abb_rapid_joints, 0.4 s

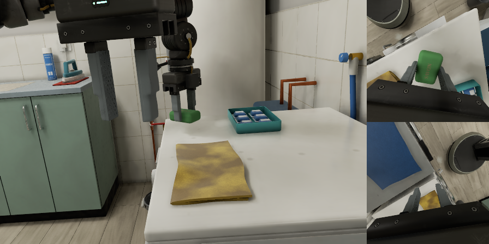R joints 122 30 -121 103 -70 23 90, 530 -250 193, 1 0 -100, -94 34 0, 40. L joints 99 25 -114 84 -70 10 109, 586 239 54, 0 0 -100, 64 77 0, 51. Torso joints 731. Camera 594 -565 266, -2 96 -28, 100 0 -7
T_ROB_R: MoveAbsJ [121.7,30.0,-120.6,103.1,-70.2,23.1,89.7], vmax, fine, tool0;
T_ROB_R: g_MoveTo 39.6;
T_ROB_L: MoveAbsJ [99.1,25.2,-114.3,83.9,-70.5,10.1,109.2], vmax, fine, tool0;
T_ROB_L: g_MoveTo 51.1;
Set_torso [730.8];

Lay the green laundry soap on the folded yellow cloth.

T_ROB_R: MoveAbsJ [121.9,30.0,-120.6,103.1,-70.3,23.3,89.7], vmax, fine, tool0;
T_ROB_L: MoveAbsJ [103.5,17.1,-114.7,80.6,-71.6,16.0,101.6], vmax, fine, tool0;
T_ROB_L: g_MoveTo 40.0;
Set_torso [729.0];
